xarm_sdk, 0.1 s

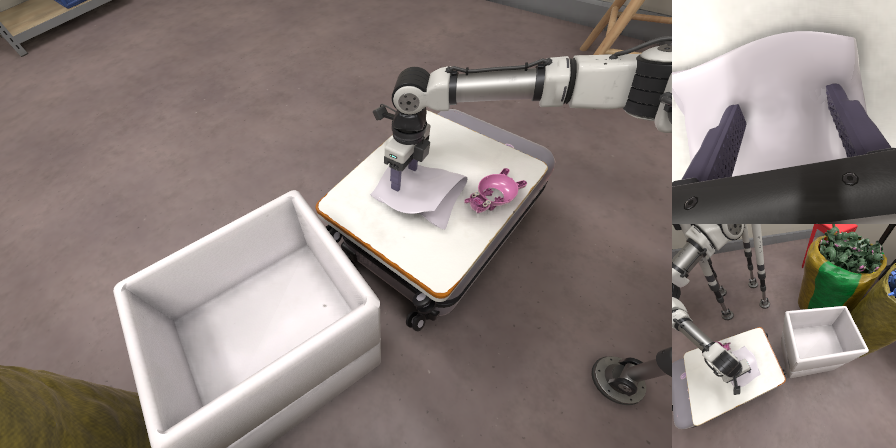R 718 -175 265, -1 3 -100, 10 -99 -3, 66. Camera 405 296 897, 45 -35 -82, -73 -68 -11
arm.set_servo_cartesian([718.2, -174.6, 265.0, -178.4, 0.2, 5.6])
arm.set_gripper_position(508)

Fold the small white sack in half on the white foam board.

arm.set_servo_cartesian([717.3, -174.7, 257.5, -177.8, 0.4, 5.6])
arm.set_gripper_position(512)
